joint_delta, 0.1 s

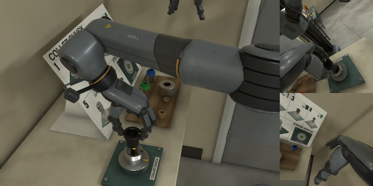R joints 89 50 -57 88 -113 87 -126, 606 -34 250, 0 0 -100, 100 0 0, 96, tips 17 -13 122, 29 106 124, 6 107 125, -18 107 121. L joints 85 80 -87 71 128 -115 -141, 496 461 130, 0 0 -100, 89 46 0, 35, tips 16 -22 123, 26 -73 124, 6 -74 124, -14 -43 56. Torso joints 568. Camera 212 841 588, 45 -67 -59, -83 -56 -1

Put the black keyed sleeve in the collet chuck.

R500500500501500500500500 L497501500504498502497485t501484496i499510498m500508497r500500500
